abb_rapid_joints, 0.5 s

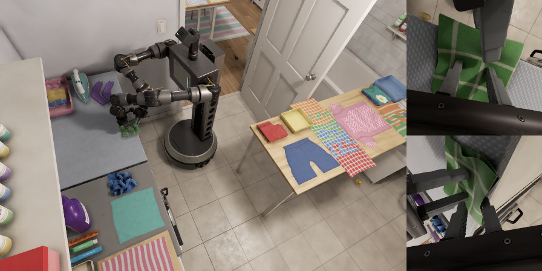R joints 94 4 -114 114 -59 -55 80, 538 21 866, 69 30 -66, -60 -26 -75, 24. L joints 98 -15 -128 45 -72 42 -31, 585 14 857, -19 1 -98, 3 100 1, 38. Torso joints 679. Base. Camera 819 1039 2238, -39 -41 -83, -81 58 9
T_ROB_R: MoveAbsJ [93.7,4.0,-114.4,113.6,-58.6,-54.6,79.7], vmax, fine, tool0;
T_ROB_R: g_MoveTo 24.5;
T_ROB_L: MoveAbsJ [97.7,-14.6,-128.1,45.4,-71.7,42.1,-30.9], vmax, fine, tool0;
T_ROB_L: g_MoveTo 38.2;
Set_torso [678.6];
Set_base [0.0,0.0,0.0];

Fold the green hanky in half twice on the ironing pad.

T_ROB_R: MoveAbsJ [93.6,4.0,-114.4,113.5,-58.7,-54.6,79.8], vmax, fine, tool0;
T_ROB_R: g_MoveTo 20.5;
T_ROB_L: MoveAbsJ [97.6,-14.9,-128.4,45.0,-71.6,42.2,-31.0], vmax, fine, tool0;
